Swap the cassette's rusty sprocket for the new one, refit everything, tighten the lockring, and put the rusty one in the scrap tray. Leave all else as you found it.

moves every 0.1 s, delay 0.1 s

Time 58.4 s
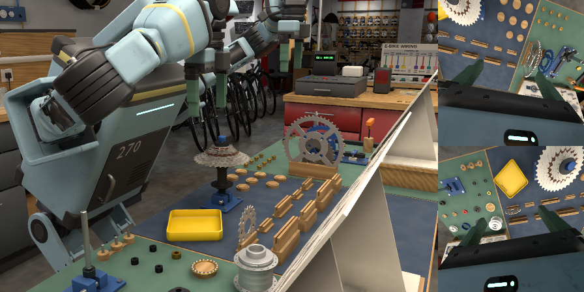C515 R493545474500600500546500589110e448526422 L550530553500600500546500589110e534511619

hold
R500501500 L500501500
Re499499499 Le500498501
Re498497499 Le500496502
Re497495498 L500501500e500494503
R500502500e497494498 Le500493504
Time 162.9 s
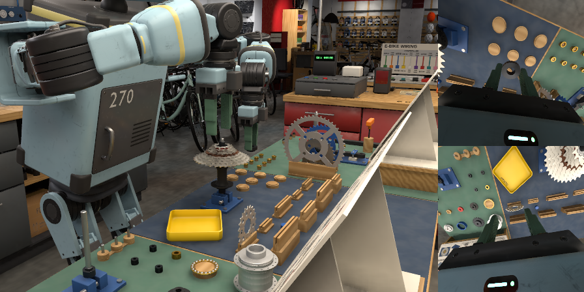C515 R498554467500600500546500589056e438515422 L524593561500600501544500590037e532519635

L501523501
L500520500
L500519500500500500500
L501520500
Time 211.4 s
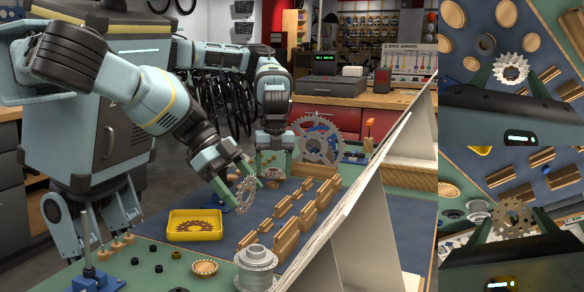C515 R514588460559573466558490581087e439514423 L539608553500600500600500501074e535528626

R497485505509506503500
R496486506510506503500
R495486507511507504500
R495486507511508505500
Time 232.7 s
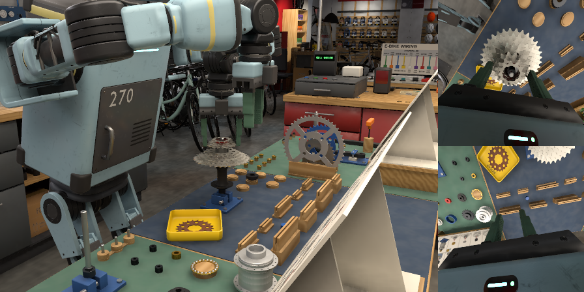C515 R516552470500600500546500589035e449505432 L500576519500600500600500501074e535512587

L500501501
hold
hold
L500501501
hold
L500500500500500500500
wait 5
L499499501
hold
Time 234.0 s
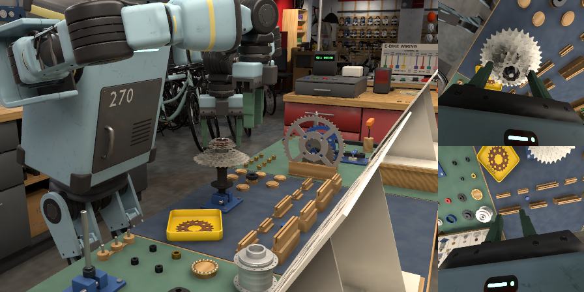C515 R516552470500600500546500589035e449505432 L501576519500600500600500501074e535512587

hold
hold
hold
L500500500
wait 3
L500501500
hold
hold
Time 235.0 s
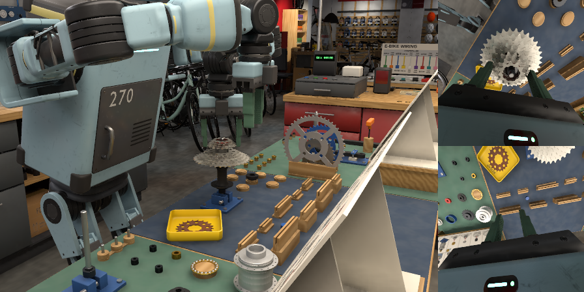C515 R516552470500600500546500589035e449505432 L501576519500600500600500501074e535512587

L500501500
hold
L500502500
hold
L500500500
hold
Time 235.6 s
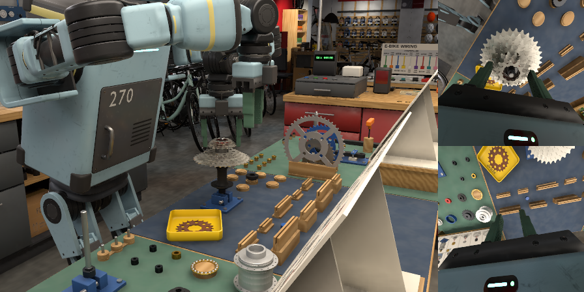C515 R516552470500600500546500589035e449505432 L501576519501600500600499501074e535512587

hold
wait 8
L500501499
hold
hold
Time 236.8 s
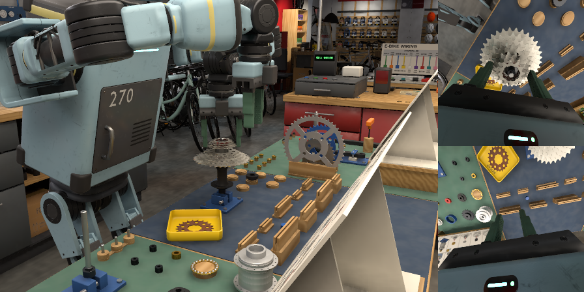C515 R516552470500600500546500589035e449505432 L501576518501600500600499501074e535512587

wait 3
L500500499
L500501499
hold
L500501499
hold
hold
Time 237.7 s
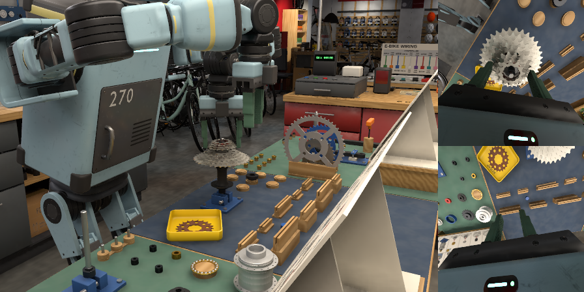C515 R516552470500600500546500589035e449505432 L501577518500600500600500501074e535513587

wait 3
L500501500
hold
L500501500
hold
L500501500
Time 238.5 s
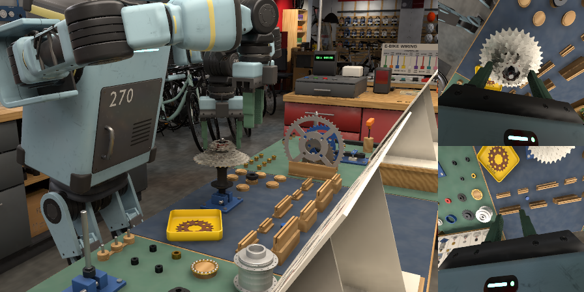C515 R516552470500600500546500589035e449505432 L501577518500600500600500501074e535513587

hold
L499500500
L499500500
L499501500
L500501500
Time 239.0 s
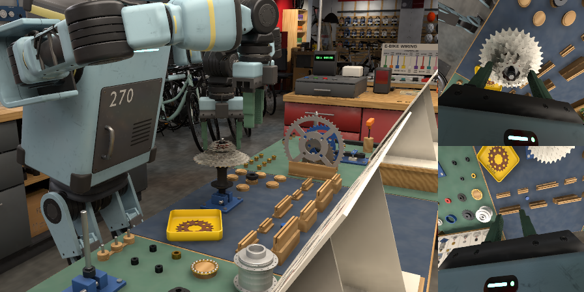C515 R517552470500600500546500589035e449505432 L501578518501600500600499501074e535513587

hold
L500501500
hold
hold
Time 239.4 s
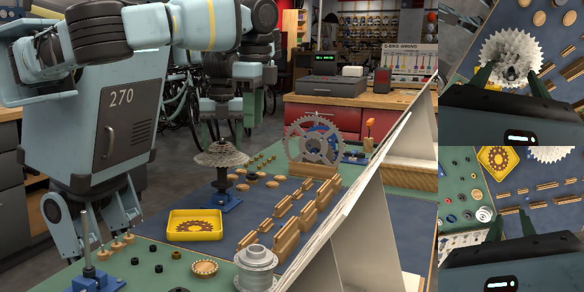C515 R516552470500600500546500589035e449505432 L501578518500600500600500501074e535513587

hold
L500500499
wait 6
L500500500
L500501500
hold
L500501500
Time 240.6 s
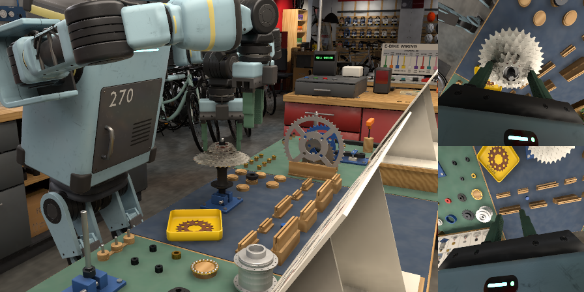C515 R516552470500600500546500589035e449505432 L501579518500600500600500501074e535514587

hold
L500501499
hold
L499501499
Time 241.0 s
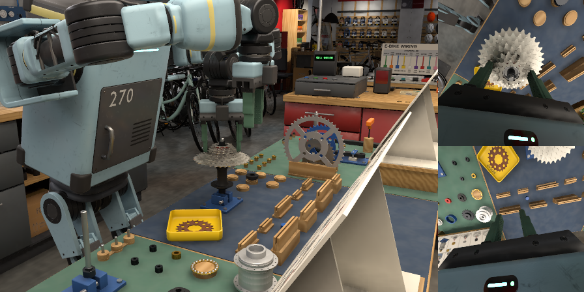C515 R516552470500600500546500589035e449505432 L501579518500600500600500501074e535514587

hold
L499501500
L500501500
hold
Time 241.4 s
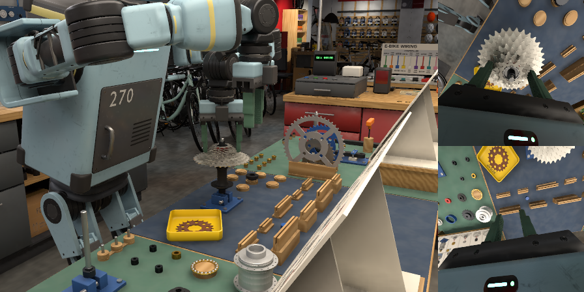C515 R516552470500600500546500589035e449505432 L501580518501600500600499501074e535514587

hold
L499501499
L499502500
hold
L500502500
L500500500
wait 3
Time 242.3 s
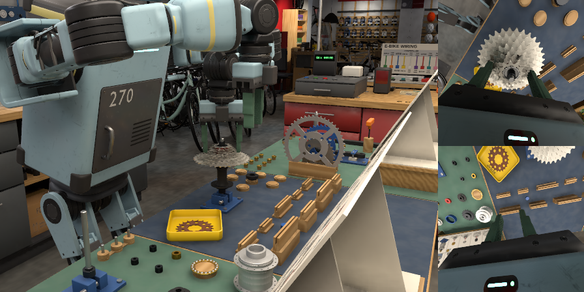C515 R516552470500600500546500589035e449505432 L501580518500600500600500501074e535514587

hold
hold
L500500500500500500514
L500500500500500500509
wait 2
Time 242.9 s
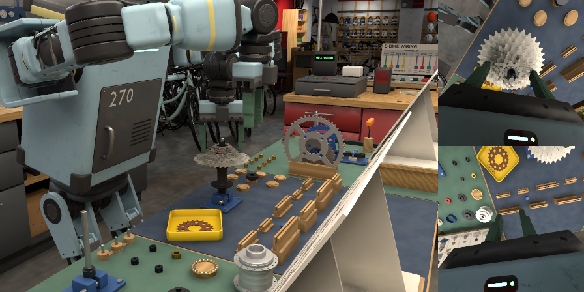C515 R516552470500600500546500589035e449505432 L501580518500600500600500501083e535514587

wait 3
L500498500
L500496501
L500492501
L500488500
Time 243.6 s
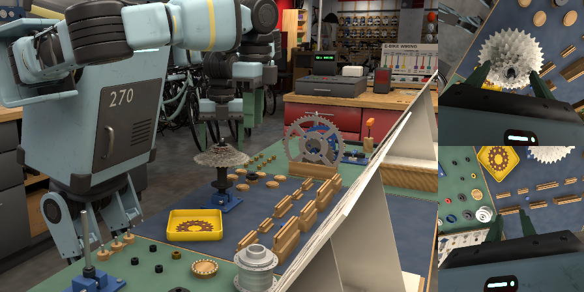C515 R516552470500600500546500589035e449505432 L501578519500600500600500501083e535514587

L500490500
hold
hold
L500498500
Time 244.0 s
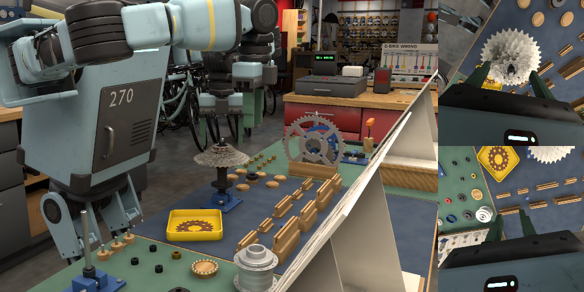C515 R516552470500600500546500589035e449505432 L501575519500600500600500501083e535512588

L500496500500499500500
L500492501500498500500
L501489502500497500503
L502487503500495500500
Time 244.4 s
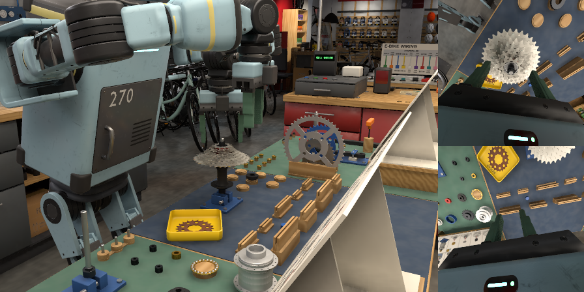C515 R516552470500600500546500589035e449505432 L501573519500600500600500503083e535511588

L503487504500494500493
L504490507500494500500
L506495511500493500497
L508498516500491500500
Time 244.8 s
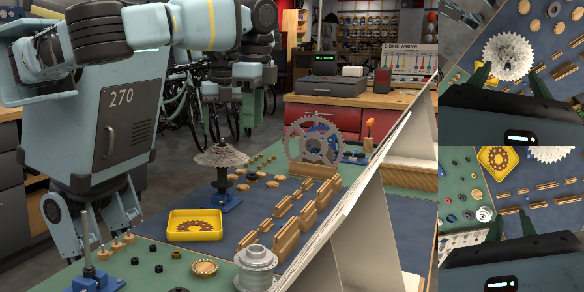C515 R516552470500600500546500589035e449505432 L502568522500600500599500512076e535508591

L510499520500490500500
L513500525501490501500e502498528
L515500528501490501494
L516500530500489500500
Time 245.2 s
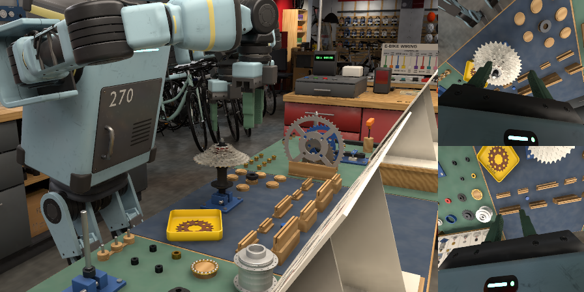C515 R516552470500600500546500589035e449505432 L507567531500600500596500527071e536508601

L517500531500488500497
L516501530500487500500
L514505528500487500497
L514512528500488500500
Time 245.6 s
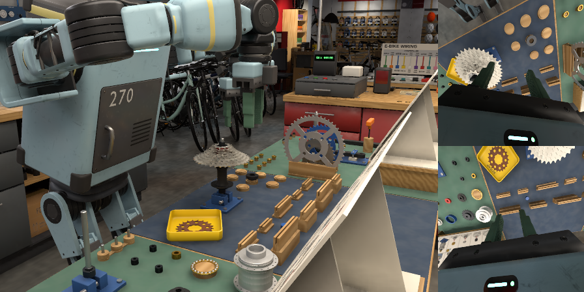C515 R516552470500600500546500589035e449505432 L515568545500600500590500545064e536509617

L515518528501488500496e494508531
L513524527501487500500
L511527523500487500500
L507528516500488500500
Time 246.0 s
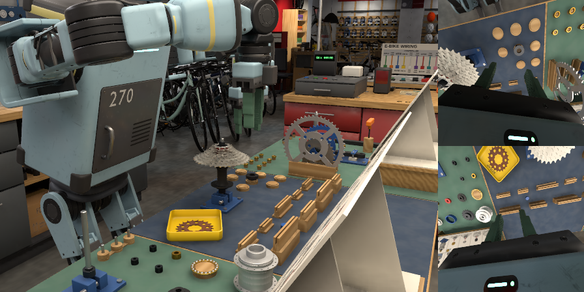C515 R516552470500600500546500589035e449505432 L521577557500600500579500561060e533513631

L505527510500488500495
L504529506500488500500
L504531505500489499497
L502530503500490499500e500511499
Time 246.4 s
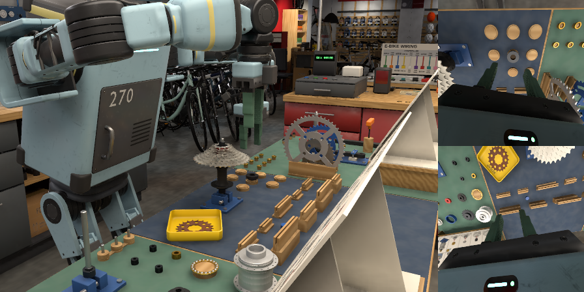C515 R516552470500600500546500589035e449505432 L523590561499600500566500575052e532520636

L501527500500491500500
L502523499500491500500
L501520499500492500497
L501517499500493500507
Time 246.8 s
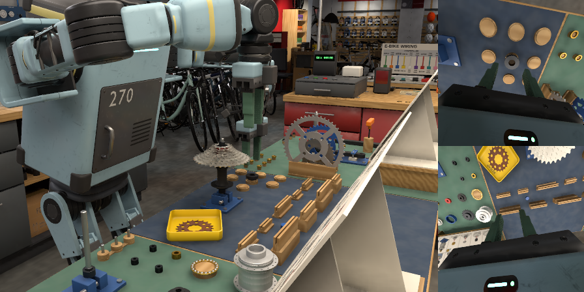C515 R516552470500600500546500589035e449505432 L524601561500600500555500583049e532525635

L500515499500494500500
L500513500500496500500
L500510500499497500500
L500507500499497500500
